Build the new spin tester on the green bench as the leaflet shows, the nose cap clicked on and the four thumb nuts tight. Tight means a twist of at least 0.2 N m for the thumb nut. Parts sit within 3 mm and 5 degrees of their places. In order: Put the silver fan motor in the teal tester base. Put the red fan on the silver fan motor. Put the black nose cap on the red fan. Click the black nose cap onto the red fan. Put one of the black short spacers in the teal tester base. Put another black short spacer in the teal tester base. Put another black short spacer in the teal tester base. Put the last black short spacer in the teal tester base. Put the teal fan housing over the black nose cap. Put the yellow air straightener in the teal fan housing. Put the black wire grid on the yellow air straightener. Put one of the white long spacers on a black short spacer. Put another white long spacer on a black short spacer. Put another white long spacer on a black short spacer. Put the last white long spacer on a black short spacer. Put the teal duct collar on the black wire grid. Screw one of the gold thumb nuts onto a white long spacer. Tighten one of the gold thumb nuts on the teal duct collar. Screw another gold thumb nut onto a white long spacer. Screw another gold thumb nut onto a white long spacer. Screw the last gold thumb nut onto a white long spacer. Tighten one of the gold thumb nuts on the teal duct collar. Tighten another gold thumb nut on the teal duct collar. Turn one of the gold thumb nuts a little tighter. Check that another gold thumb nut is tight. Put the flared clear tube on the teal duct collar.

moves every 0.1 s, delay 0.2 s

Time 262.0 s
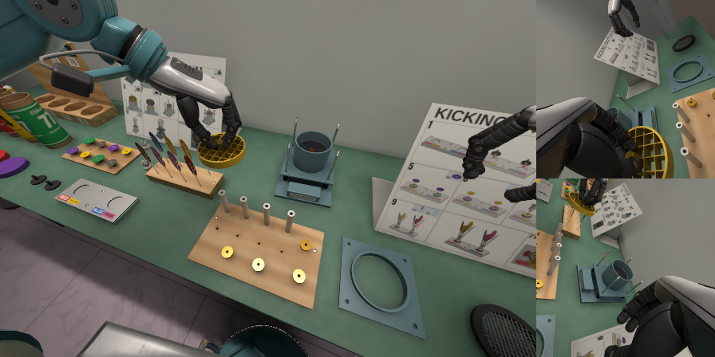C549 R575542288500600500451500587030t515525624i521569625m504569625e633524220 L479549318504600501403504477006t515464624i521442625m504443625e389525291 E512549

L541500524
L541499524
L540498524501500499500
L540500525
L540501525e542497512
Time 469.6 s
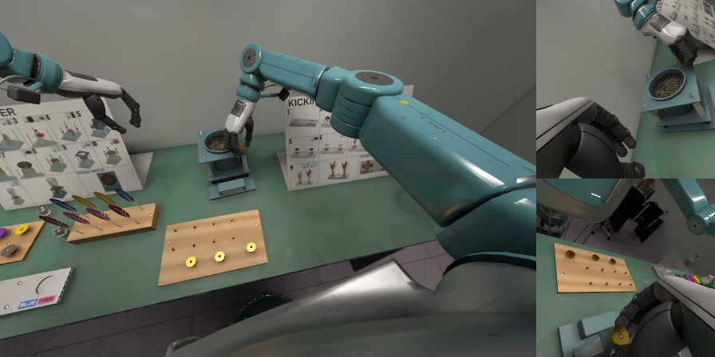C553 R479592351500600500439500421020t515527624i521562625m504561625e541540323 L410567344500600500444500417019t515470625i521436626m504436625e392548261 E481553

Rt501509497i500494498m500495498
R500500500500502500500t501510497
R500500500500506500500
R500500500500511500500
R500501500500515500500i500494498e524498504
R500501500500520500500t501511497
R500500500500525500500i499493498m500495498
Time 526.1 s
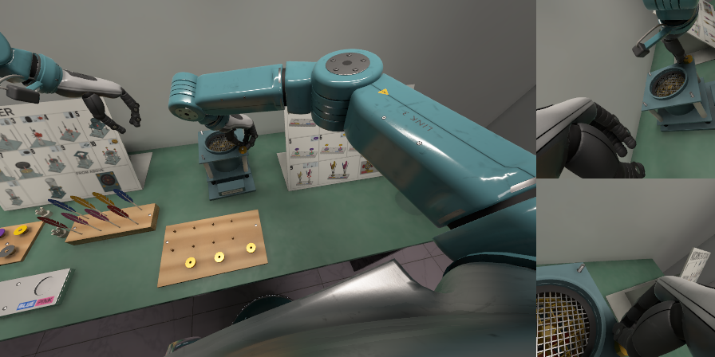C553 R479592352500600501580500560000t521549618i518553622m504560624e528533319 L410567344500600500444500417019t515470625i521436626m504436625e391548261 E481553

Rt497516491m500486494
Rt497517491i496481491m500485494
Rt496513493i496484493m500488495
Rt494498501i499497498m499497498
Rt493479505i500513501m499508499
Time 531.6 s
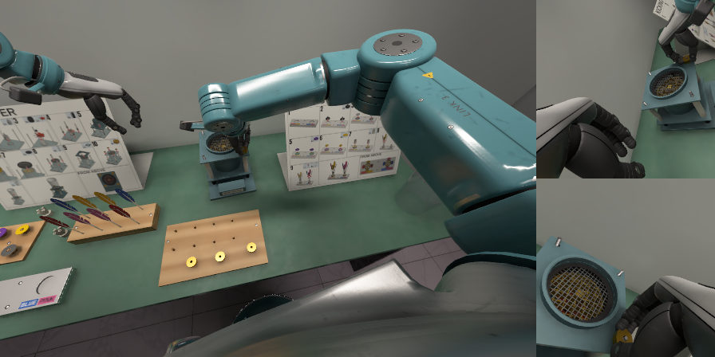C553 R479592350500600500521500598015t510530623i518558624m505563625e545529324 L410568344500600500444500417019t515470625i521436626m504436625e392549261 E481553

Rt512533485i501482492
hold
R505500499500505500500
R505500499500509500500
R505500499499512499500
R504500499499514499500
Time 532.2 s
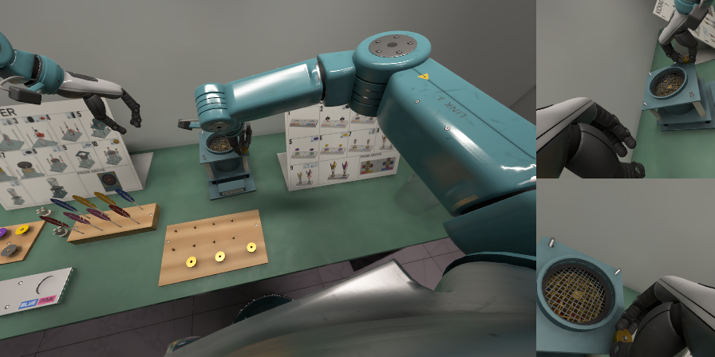C553 R479592350499600500528500596015t512530623i518558624m503563625e544529323 L410568344500600500444500417019t515470625i521436626m504436625e392548261 E481553

R504500499500514499500
R504500498500514499500
R504500498500511499500e492499499
hold
Rt512533485i501482493
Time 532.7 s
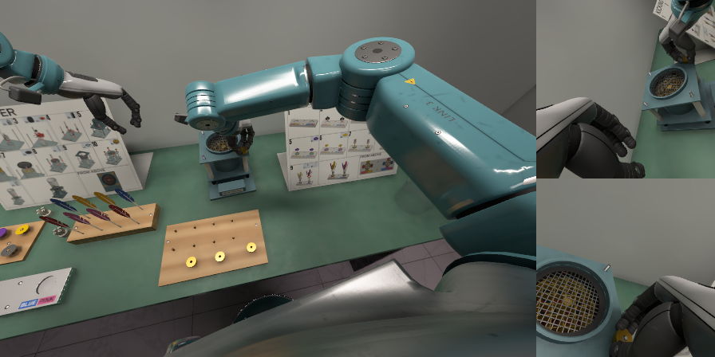C553 R479592351500600500547500588016t512530623i518558624m503564625e539531322 L410568344500600500444500417019t515470625i521436626m504436625e392548261 E481553

hold
R503499495499501500500t497520490i501482492m501486495
Rt495514493i501483492
R500499495t495515493i499483492m501488496
Rt496511495i497486493m501490496
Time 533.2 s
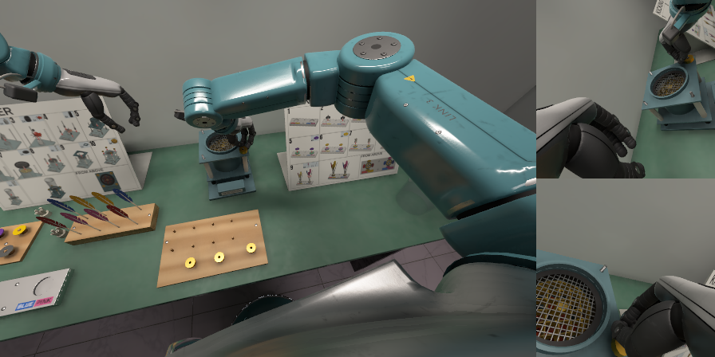C553 R480591351500600501551500586000t525549617i520552623m504558624e538529322 L410567344500600500444500417019t515470625i521436626m504436625e391548261 E481553

Rt493497501i499498498m501499498
Rt490479506i500514502m500510500
Rt490473506i501518502m500511500
Rt489469507m500512501
Rt488468506m500506501
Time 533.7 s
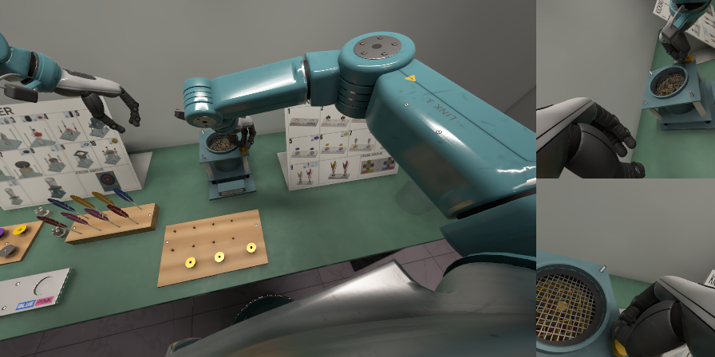C553 R480591351500600501552500586000t525549618i521556623m504561624e538529322 L410567344500600500444500417019t515470625i521436626m504436625e392548261 E481553

Rt488476502
Rt498496500
Rt502505500
Rt503508500
hold
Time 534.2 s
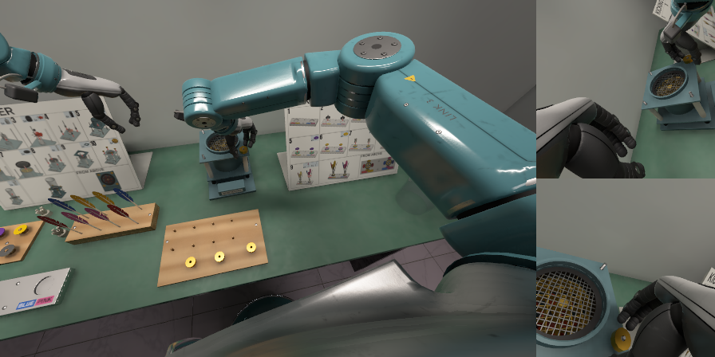C553 R480591350500600500552500586043t512514625i521571625m504572626e538529322 L410567344500600500444500417019t515470625i521436626m504436625e391548261 E481553

hold
hold
R500500500500497500500t501501500m500499500
R501500499501493500500t501508499i500496500m500497499
R502499498502488499500t500502500i500499501m500497500
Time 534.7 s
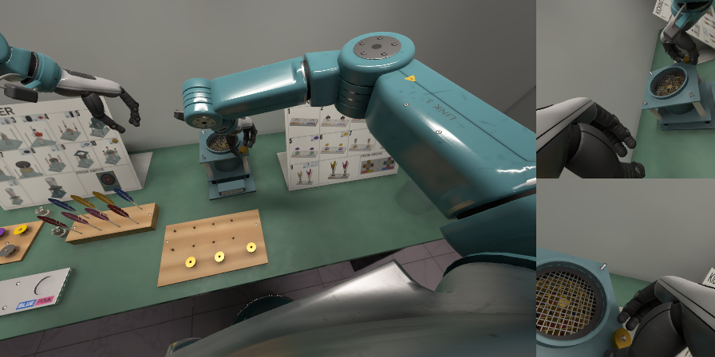C553 R480591350500600500551500586035t515522625i521571625m504572626e538529322 L410567344500600500444500417019t515470625i521436626m504436625e391548261 E481553

R502499498502485499500t500506499i500497500m500497500
R501500498501484500500t500499500i501500500m500499500
R502501498501484500500i501500500
R502501499502483499500i500501500
R501500500502483499500e514494501
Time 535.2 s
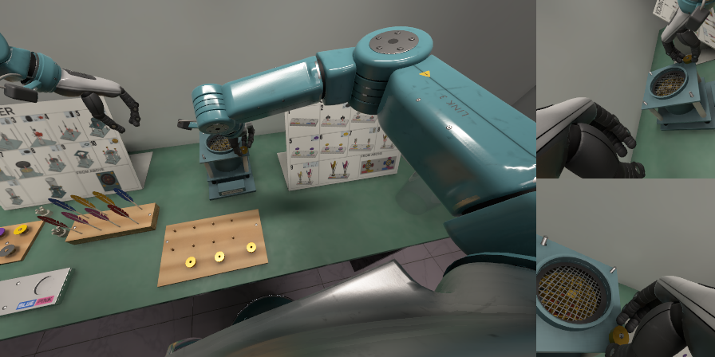C553 R480591349500600503529497596027t515526624i521568625m504568625e543528323 L410567344500600500444500417019t515470625i521436626m504436625e391548261 E481553

R500500500502484500500
R500501500502484500500
R500501499501487500500
R500500500501491500500
R500500500500495500500
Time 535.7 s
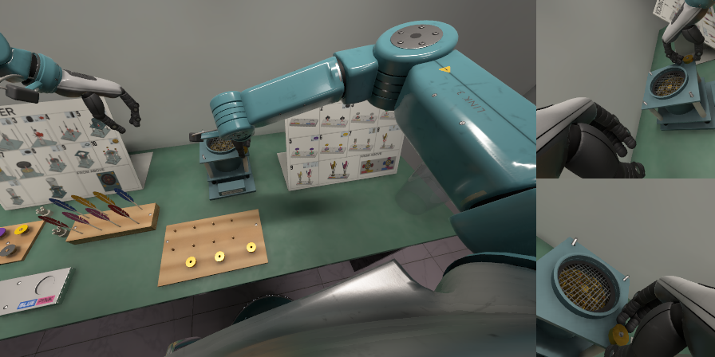C553 R481592349500600507500493600029t515525624i521569625m504569625e551526324 L410567344500600500444500417019t515470625i521436626m504436625e391548261 E481553

R500500500500498500500
R500500500
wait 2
Rt500504500i500495500m500495500
hold
Rt500504500i500495500m500495500
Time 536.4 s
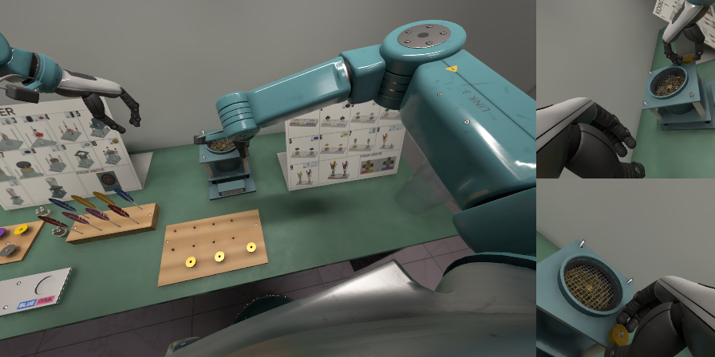C553 R481592349500600507493493600029t515525624i521569625m504569625e553526325 L410567344500600500444500417019t515470625i521436626m504436625e392548261 E481553

Rt500499500i500495500m500495500
Ri500499500m500495500
Rm500495500
Rt500502500i500498500m500500499
Rt501511498i500492498m500498498
Rt501516496i499489497m500496498
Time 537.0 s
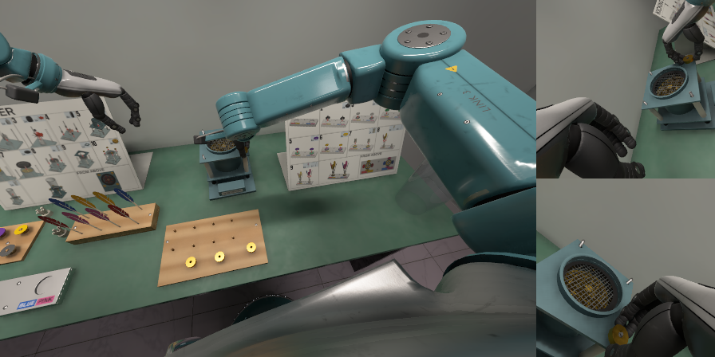C553 R481592349500600507493493600021t515526624i521564626m504560626e553526324 L410567344500600500444500417019t515470625i521436626m504436625e392548261 E481553

Rt502517495i499488496m501494498
Rt502517495i499487496
R500500500500501500500
R500500500500506500500
R500500500500512500500
R500500500500516500500
R500500500500517500500t504519494i499487495m500493497e482500498
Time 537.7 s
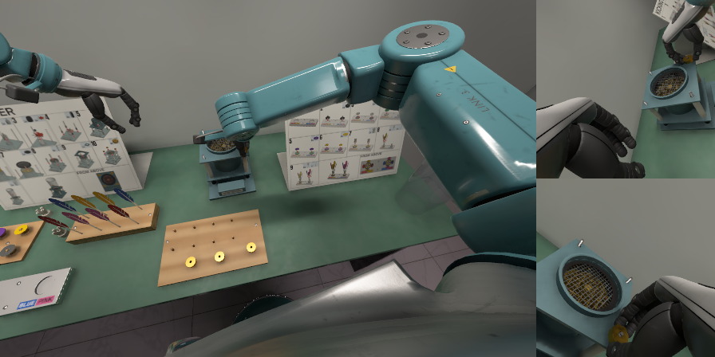C553 R481592349500600507497493600017t514529624i521562626m505560625e552527324 L410567344500600500444500417019t515470625i521436626m504436625e391548261 E481553

R500500500500516500500t506522493i499485494m500492496
R500500499500515500500t508524492i498484494m500491496
R500500499500510500500t508525491i498485494
Rm500490496
Rt509524492
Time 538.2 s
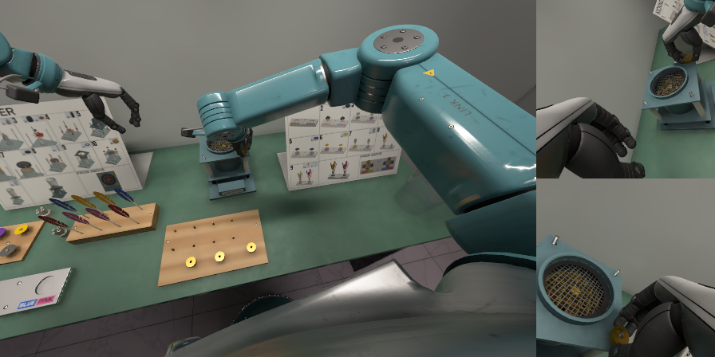C553 R481592349501600507525493597017t511529624i522560625m504561625e545528324 L410567344500600500444500417019t515470625i521436626m504436625e392548261 E481553

hold
hold
Rt507531487i498479491m501486494
Rt507533486i498478490m501485493
Rt507533485
hold
